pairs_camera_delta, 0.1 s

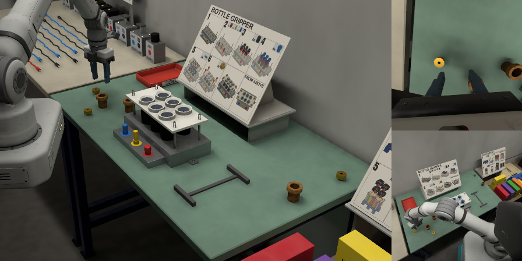R -355 -198 1999, 0 87 49, 82 29 -50, 52. Base. Camera 1731, 1 -87 -50

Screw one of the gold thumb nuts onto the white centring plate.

position x=-27 y=+8 z=+42 rotation rx=+0.6 ry=+6.8 rz=+4.3 | base forward=+0 left=+0 turn_left=+0.0
